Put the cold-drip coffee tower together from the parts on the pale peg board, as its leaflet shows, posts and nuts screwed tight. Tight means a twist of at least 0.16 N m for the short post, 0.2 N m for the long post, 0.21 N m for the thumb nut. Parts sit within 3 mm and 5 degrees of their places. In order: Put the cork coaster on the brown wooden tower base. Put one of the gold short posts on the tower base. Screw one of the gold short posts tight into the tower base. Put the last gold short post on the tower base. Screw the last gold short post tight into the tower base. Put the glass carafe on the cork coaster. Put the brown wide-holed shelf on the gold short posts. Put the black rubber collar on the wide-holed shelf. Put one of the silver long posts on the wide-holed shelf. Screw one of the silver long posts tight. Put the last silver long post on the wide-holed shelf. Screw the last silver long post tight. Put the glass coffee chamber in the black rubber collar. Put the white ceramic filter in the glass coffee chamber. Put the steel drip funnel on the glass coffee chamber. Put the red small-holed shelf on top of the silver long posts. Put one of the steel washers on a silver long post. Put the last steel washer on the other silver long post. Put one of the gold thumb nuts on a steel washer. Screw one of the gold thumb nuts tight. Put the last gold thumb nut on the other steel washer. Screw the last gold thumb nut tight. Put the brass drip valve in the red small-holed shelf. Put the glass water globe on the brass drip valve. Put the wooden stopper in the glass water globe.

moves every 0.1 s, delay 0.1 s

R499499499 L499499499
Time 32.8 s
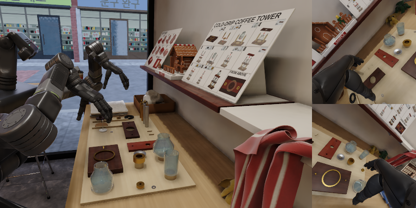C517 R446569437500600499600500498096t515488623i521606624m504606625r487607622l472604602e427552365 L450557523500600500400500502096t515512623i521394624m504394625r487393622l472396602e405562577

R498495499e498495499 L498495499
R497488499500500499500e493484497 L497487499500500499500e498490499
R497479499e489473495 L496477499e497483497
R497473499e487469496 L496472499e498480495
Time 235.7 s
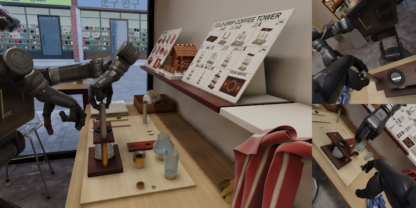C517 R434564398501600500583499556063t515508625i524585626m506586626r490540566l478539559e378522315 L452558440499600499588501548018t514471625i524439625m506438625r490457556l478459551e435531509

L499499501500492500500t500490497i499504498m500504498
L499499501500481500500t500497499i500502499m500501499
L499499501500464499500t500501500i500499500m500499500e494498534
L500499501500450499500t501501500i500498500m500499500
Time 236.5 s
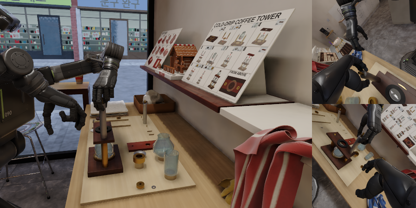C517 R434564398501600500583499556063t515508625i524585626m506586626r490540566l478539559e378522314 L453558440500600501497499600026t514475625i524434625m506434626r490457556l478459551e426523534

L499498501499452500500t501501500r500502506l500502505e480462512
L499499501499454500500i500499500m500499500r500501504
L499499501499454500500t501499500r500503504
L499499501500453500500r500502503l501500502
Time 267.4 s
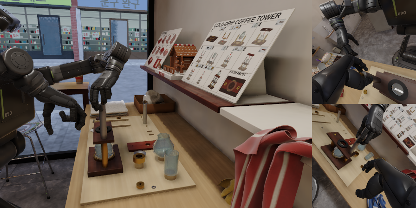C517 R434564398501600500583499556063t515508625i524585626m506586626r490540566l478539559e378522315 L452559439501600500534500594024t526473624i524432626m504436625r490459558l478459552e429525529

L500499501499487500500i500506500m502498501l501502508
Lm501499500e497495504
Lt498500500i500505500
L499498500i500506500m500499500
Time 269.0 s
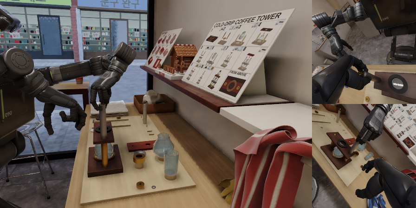C517 R434564398501600500583499556063t515508625i524585626m506586626r490540566l478539559e378522315 L453559440500600499575501566013t524467624i524439626m505438623r490460558l479460553e434529514

L499498499500519500500t490473488l500499499
Lt488474488
L499498498t487474488r499499499l500499499
hold
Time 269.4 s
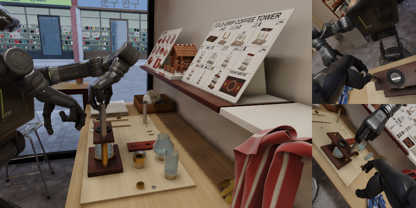C517 R434564398501600500583499556063t515508625i524585626m506586626r490540566l478539559e378522315 L452559440499600499587501549011t525465623i523440625m505438623r491459557l479459551e435529510

Lt494480492i498512495m501507497r500499500
Lt497493498i500504499m500503499r501500500
Lt501501500i500499500m499500500l500501501
Lt500501500i500498500m500499500r500501500
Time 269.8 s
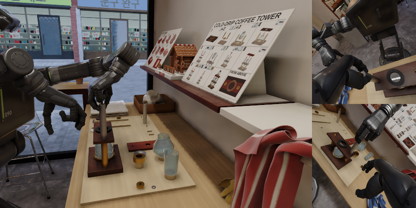C517 R434564398501600500583499556063t515508625i524585626m506586626r490540566l478539559e378522315 L452559440499600500587501549012t526466624i524440625m505438623r491459556l478458551e435529509

Lt499501500i499498500m500498500
Lt498502500i499498500m500497500
Lt495506500i499493500m500494501r500500502l501500501
Lt491507500i500493500m501495501r500500504
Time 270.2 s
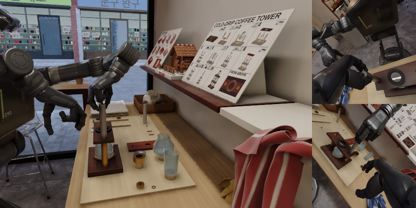C517 R434564398501600500583499556063t515508625i524585626m506586626r490540566l478539559e378522314 L453559439499600500587501549019t527470624i523436626m505435624r491459557l478459552e435529509

Lt489507500m501497501r500501504l501501505
Lt490504500i501499500r500500506
L499497502t496501501l500501503
L499490502r499499503l500500502
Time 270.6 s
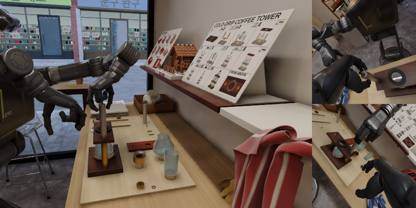C517 R434564398501600500583499556063t515508625i524585626m506586626r490540566l478539559e378522314 L453559439500600500587501549032t515477624i524430626m506431625r491460563l479460556e435529509

L499480501r499500502l500500502e498488495
L499473501t501499500e497483493
L499472501t500499500l500500502
L499475501
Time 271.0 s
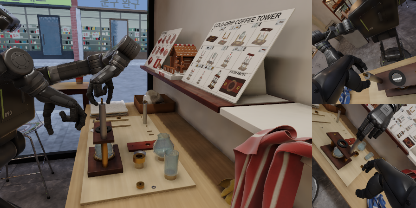C517 R434564398501600500583499556063t515508625i524585626m506586626r490540566l478539559e378522315 L453551439500600499587501549031t515476625i524430626m506431625r490460566l479461559e434523507

L499479502
L499488502
L498494501
hold
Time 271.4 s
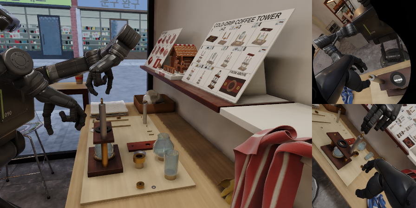C517 R434564398501600500583499556063t515508625i524585626m506586626r490540566l478539559e378522315 L453544439500600499587501549030t515476625i524430626m506431625r490460566l478461560e433520505

hold
L499499501
hold
L499497502
L501487506500497500500
L503478513500491500500t500503500i500498500m500497501
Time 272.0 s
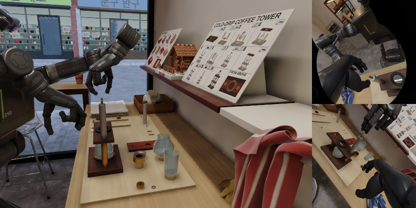C517 R434564398501600500583499556063t515508625i524585626m506586626r490540566l478539559e378522315 L453543440499600500587501549030t515476625i524430626m506431625r490460566l478461560e433519505

L507487531500478500500t500506500i500495500m500494501e493494539
L511502549500466499500e488501567
L513512562500459500500e480509580
L513514563499457500500e473512576
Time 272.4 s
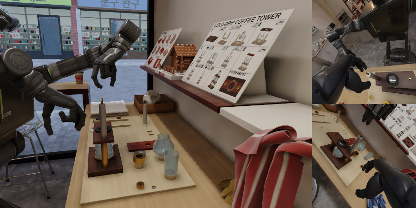C517 R434564398501600500583499556063t515508625i524585626m506586626r490540566l478539559e378521315 L457540454500600500564500577040t515481625i524426626m506425626r490460566l478461560e427519529

L513515562499456500500e466510570
L513515559500457500500e461508561
L513517560500457500500
L513517561500456500500
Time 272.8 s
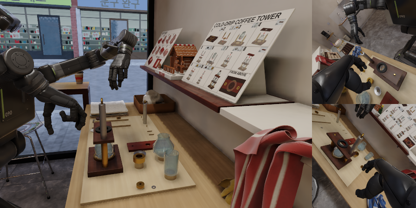C517 R434564398501600500583499556063t515508625i524585626m506586626r490540566l478539559e378522314 L463547480500600500504500600041t515481625i524426626m506425626r490460566l478461560e412524556

L513517561500456500500
L514516561500456500500e460508532
L513515560500456499500e463508526
L512515560501456499500e466507521
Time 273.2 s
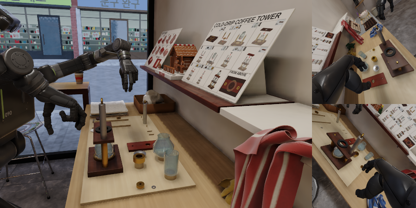C517 R434563398501600500583499556063t515508625i524585626m506586626r490540566l478539559e378522314 L469554506500600499443501582041t515481625i524426626m506425626r490460566l478461560e395528571

L512517560501457500500
L513516560500457500500
L515518561500456500500
L515518561501456500500
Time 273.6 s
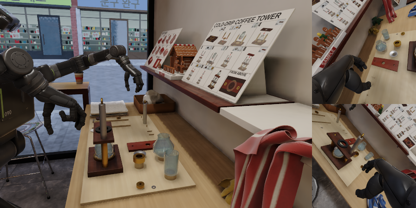C517 R434564398501600500583499556063t515508625i524585626m506586626r490540566l478539559e378521314 L475562532501600499405501531041t515481625i524426626m506425626r490460566l478461560e384532576

L515518561501456500500
L515517561501456500500e503499498
L516515560501456500500
L516514559501457501500
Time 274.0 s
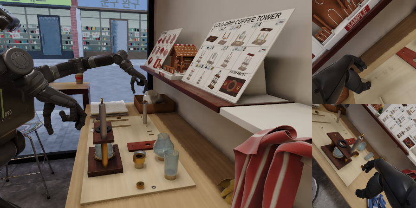C517 R434564398501600500583499556063t515508625i524585626m506586626r490540566l478539559e378522315 L481570559501600499405500468041t515481625i524426626m506425626r490460566l478461560e385533576

L513515551501462501500
L509517540501470500500
L505519522501482500500
L502520507
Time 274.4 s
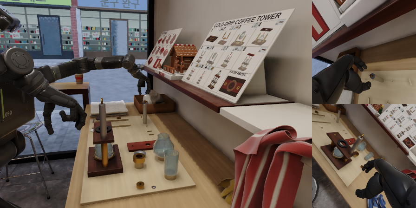C517 R434564398501600500583499556063t515508625i524585626m506586626r490540566l478539559e378522314 L486577579501600499432500426041t515481625i524425626m506425626r490460566l478461560e391534573

L501513499
L500505498501500500500
hold
hold
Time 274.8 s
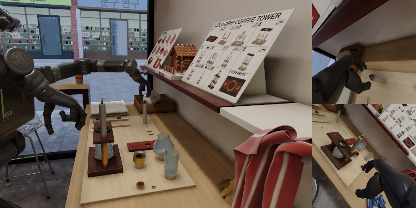C517 R434564398501600500583499556063t515508625i524585626m506586626r490540566l478539559e378522314 L487582579500600500435500424041t515481625i524425626m506425626r490460566l478461560e392535573

hold
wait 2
L500498498
hold
hold
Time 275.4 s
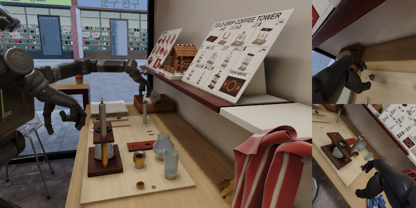C517 R434564398501600500583499556063t515508625i524585626m506586626r490540566l478539559e378522315 L487582579500600500434500424041t515481625i524425626m506425626r490460566l478461560e392535573

hold
L500508498e503498499
L502518497
L502523497
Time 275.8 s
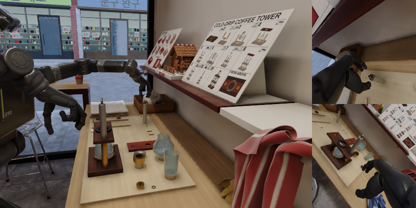C517 R434563398501600500583499556063t515508625i524585626m506586626r490540566l478539559e378521315 L488585579500600500435500424041t515481625i524425626m506425626r490460566l478461560e393535573

L500524499
L499521499
L499517500
L499509499
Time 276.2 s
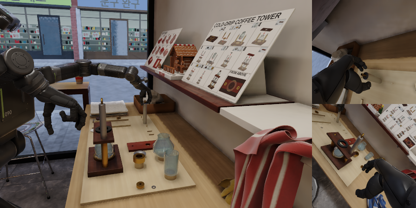C517 R434564398501600500583499556063t515508625i524585626m506586626r490540566l478539559e378521314 L488595578500600500435500424041t515481625i524425626m506425626r490460566l478461560e393538573

L499502499
hold
Lt500495500i500503500m500504500
Lt500493500i500506500m500506500
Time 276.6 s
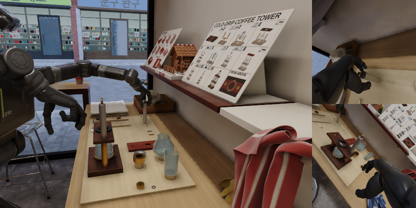C517 R434564398501600500583499556063t515508625i524585626m506586626r490540566l478539559e378521314 L488596578500600500434500424039t515480625i524426626m506426626r490460566l478461560e393538573

Lt500493500m500506500
Lt500494500i500506500m500506500
Lt500495500i500506500m500506500
Lt500495500i500506500m500506500
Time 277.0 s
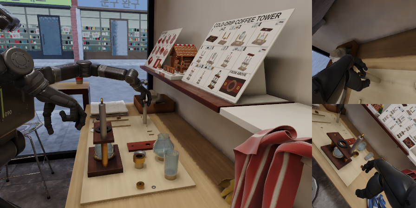C517 R434564398501600500583499556063t515508625i524585626m506586626r490540566l478539559e378521314 L488596578500600500434500424023t515472625i524434626m506434626r490460566l478461560e393538573

Lt500495500i500506500m500506500
Lt500500499i500506499m500501499
Lt500500499i500504500
Lt501490498i499503499m500505498l500500499
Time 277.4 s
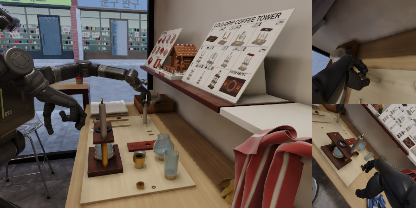C517 R434564398501600500583499556063t515508625i524585626m506586626r490540566l478539559e378521314 L488596578500600500434500424020t515473625i524440626m506436626r490460566l478461560e393538573

Lt501483496i499504499m500508498r500500497l500500497
Li499505498l501500497
Lm500508497r500500497
L499497500r500500497l501499498
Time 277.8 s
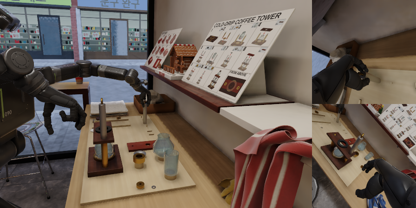C517 R434564398501600500583499556063t515508625i524585626m506586626r490540566l478539559e378521314 L488596578500600500434500424017t515470625i524439626m506437626r490460563l479460557e393538573

L499486500l501499498
L498474497r500500497l500500498
L492469482500498500500t501484496i498506498m500509497r500499497l500500498
L485469467500496500500t501484495l500500498e496489501
